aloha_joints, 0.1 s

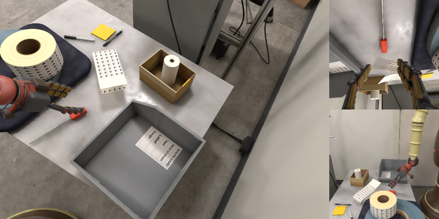R joints -30 55 50 72 48 -33 -3, 576 185 552, 55 -15 -82, 26 97 0, 80. Torso joints 232. Camera 407 -223 1200, 45 18 -87, 55 -83 11
[-0.522, 0.956, 0.876, 1.263, 0.830, -0.580, -0.054, 0.61, 0.232]

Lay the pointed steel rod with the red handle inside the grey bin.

[-0.547, 0.973, 0.864, 1.285, 0.827, -0.598, -0.022, 0.35, 0.230]
